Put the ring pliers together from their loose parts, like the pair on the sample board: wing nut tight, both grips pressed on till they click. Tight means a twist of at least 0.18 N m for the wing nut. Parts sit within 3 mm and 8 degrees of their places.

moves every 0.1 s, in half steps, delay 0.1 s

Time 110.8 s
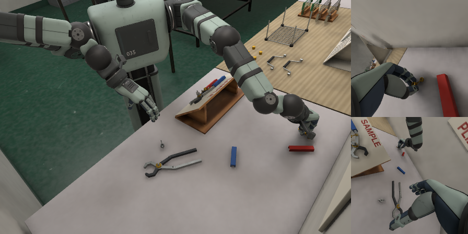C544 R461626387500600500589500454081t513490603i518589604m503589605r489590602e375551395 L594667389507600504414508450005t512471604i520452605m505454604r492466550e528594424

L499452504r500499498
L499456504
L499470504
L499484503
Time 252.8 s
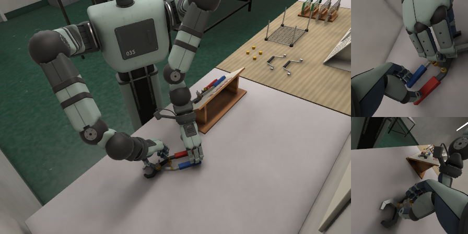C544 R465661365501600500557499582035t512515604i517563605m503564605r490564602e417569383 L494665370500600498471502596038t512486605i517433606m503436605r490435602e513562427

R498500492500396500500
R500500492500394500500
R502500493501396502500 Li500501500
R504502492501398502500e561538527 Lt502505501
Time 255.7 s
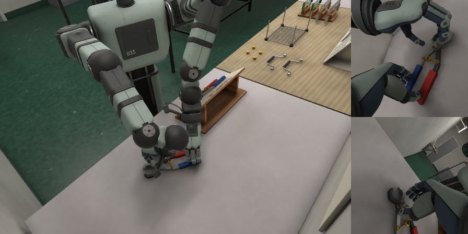C544 R466661361500600501422499563035t512515604i517563605m503564605r490564602e442587390 L495665371500600499501501600036t513485605i517438605m503436605r490435602e521560430

L499508504t500503500i501494501
Lt500504500
L499512504m500498501
L499516503
L499518504
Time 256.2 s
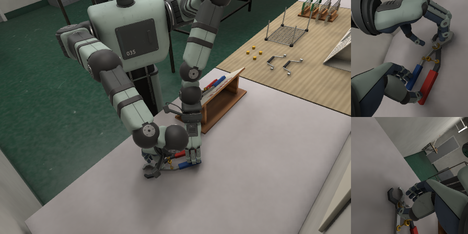C544 R466661361500600501422499563035t512515604i517563605m503564605r490564602e442587390 L495665371500600499501501600040t513487604i518435605m503435605r490434602e521561430

L499520504i500494501
L499522504
hold
Lt499500500
Lt500499500i501493500
R499502498500498500500 Lt500501500i501491500m501496501r500499500
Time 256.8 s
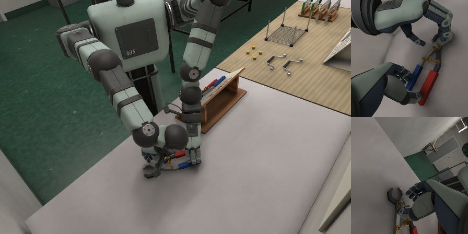C544 R466661362500600501422500563035t512515604i517563605m503564605r490564602e442587390 L495665370500600498501502600040t512488604i517436605m503435605r490434602e521561430

R497506497500494500500 Li501490500m501495501
R495512497500488500500t500502500i500499500m500499500r500498500 Lt500501501i501490501r500499500
R496514499500488500500t500505500i500496500m500496500r500495500 Li500490501m500495502
R497512499500492500500i500496500r500495500
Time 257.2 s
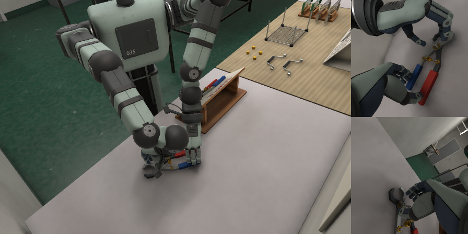C544 R465662361500600501419499559035t513516604i517563605m503564605r490563602e443588391 L495665370500600498501502600043t513488604i518433605m504434605r490433602e521561430

R497506499500500500500t500504500i500496500m500496500r500495500
R497504499500506500500t500504500i500496500m500496500r500495500
R497502499500518500500i500496500m500496500r500494500 Li500495500
R496500501500530500500t500504500i500496500m500496500r500494500 Lm500497501
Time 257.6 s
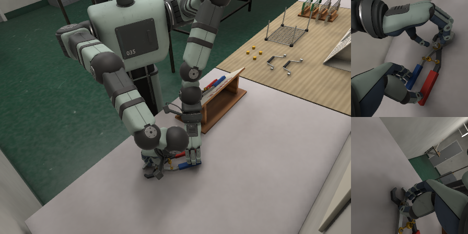C544 R465664361500600501418500558025t513521604i517558605m503559605r490557602e443589391 L495665370500600498501502600044t513488605i518431606m504433605r490433602e521561430

R495500504500550500500t500504500i500496500m500496500r500494500 Li500496500
R495500506500570500500i500496500m500496500r500494500
R495500506500590500500t500504500i500496500m500496500r500494500 Li500497500
R496500508500606500500t500499500i500496500m500496500r500499499 Li500498500
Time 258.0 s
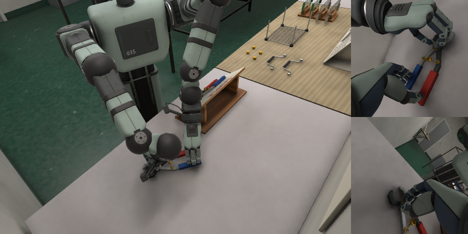C544 R464664362500600501444500583016t513525604i517553605m503554605r490551603e437587387 L495665370500600499501501600044t513489605i518431606m503433605r490433602e521561430

R497500509501614502500i500495500m500496500
R499500511501616502500i500495500m500496500 Li500499500
R504500511500614500500i500495500m500496500
R505498509498616501500i500495500m500501500 Lt500500499i500499500
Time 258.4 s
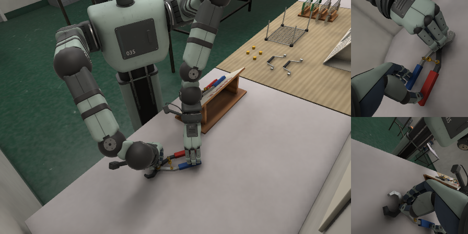C544 R464664364500600500522500598013t512523605i517548605m503549605r490552603e424578382 L495665370500600499501501600044t512489605i518431605m503433605r490433602e521561430

R506500506498616501500t501504500i500497500m500501500r500499499
R508500506500612500500t502515496i500495497m500497498r500497499 Lt500499500i500500501
R508500504500600500500t503525491i499490494m500493497r500495498
R507500502498580501500t503527489i499490494m500492497 Li500501500
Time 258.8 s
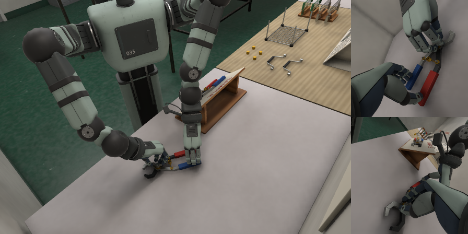C544 R465664366500600500588500548011t512523605i517542605m503549605r490554603e412565383 L494665370500600498501502600045t512489604i518431605m503433605r490433602e521561430

R501500497498548501500t501516493i500494497r500495498 Lm500497501
Rt503515494i501491496 Li500502500
Rt504516493i501489495m501497499r500494498 Li500503500
Rt504517492i499488494m501496498
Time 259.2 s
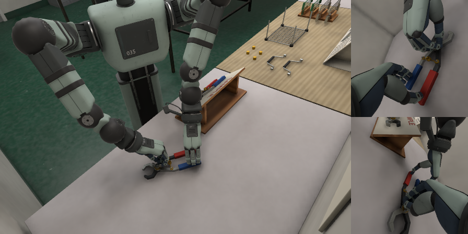C544 R467664367501600500599499511000t512536601i517542604m503544603r489556603e408560385 L494665370499600498501502600044t513488604i518430605m504433605r490433602e521561429

R496502495t504517492i498486494m500494498 L500522508t499499500i500504500
R496502495t503512495i498490496m500497499r501495498
Rt502497501i500503500m500507501r501501499 Li500505500
R496500493t502481504i501519502m500513502r501504499 Lm499498501
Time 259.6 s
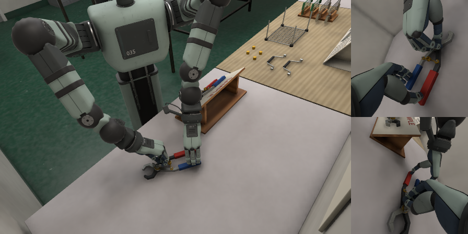C544 R467664367501600500599499511000t511539601i517542604m503543603r489556603e408560385 L494665370500600498501502600044t513488604i518431605m504433605r490433602e520561429

R498496494t501477504i501520501m500517502r500504499
R499492496500494500500t500481502m500514501r500505499 Li500506500
R499488498500488500500r500505500 Lm500497501
R497490499500470500500r500503500
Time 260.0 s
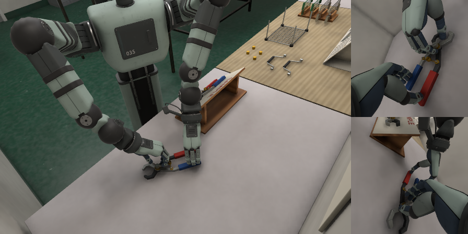C544 R466663366501600500599500513029t512519605i518561606m503559605r490561602e408560385 L494665370500600498501502600044t512489604i517432605m503434605r490433602e520561429

R497494499500446500500
R497498497500424500500 Lt499498501i500506500
R494498494502410499500 Lt499497501m500496501
R494500494502412499500 Li500507499
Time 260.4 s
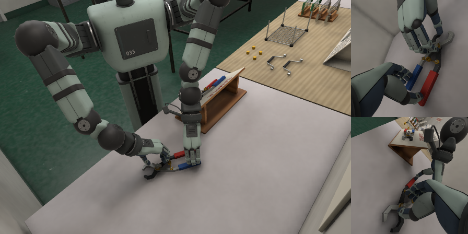C544 R465661365501600499588500548035t512515604i518563606m504563605r490564602e411563384 L494665370500600498501502600044t512489604i517432606m503434605r490433602e520561429

R496500495500426500500
R499500498500452500500
R500500500500478500500 Lt499498500i500501500
Li500496501
